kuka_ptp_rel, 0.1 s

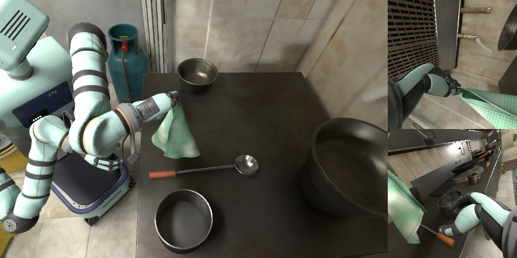R joints 67 21 -38 137 50 -129 173, 485 35 999, 46 81 -38, 86 -51 -5, 42, tips 13 12 105, 17 67 105, 3 67 105. L joints 155 17 -142 55 149 -152 136, 596 168 1205, -15 83 -54, -47 -54 -70, 0, tips 14 -35 105, 20 -41 105, 4 -36 104. Torso joints 132. Camera 845 -116 1613, -33 49 -81, 77 63 7

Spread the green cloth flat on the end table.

R: GRIP(42.2)
